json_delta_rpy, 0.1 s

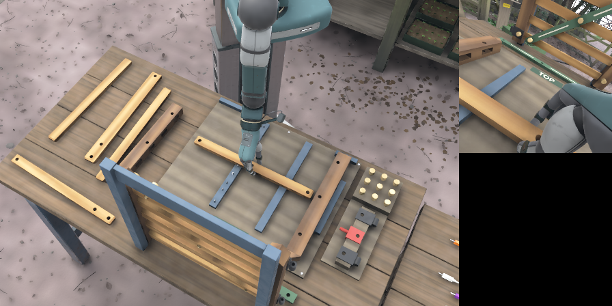R 452 -136 39, 19 20 -96, 73 -69 0, 15, tips 16 25 124, 15 65 126, 7 45 62. Base. Camera 1196 -414 1397, -51 13 -85, 26 97 0

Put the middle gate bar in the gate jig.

{"arm": {"position": {"x": 0.4, "y": 0.9, "z": 0.3}, "grip": 0.00}}
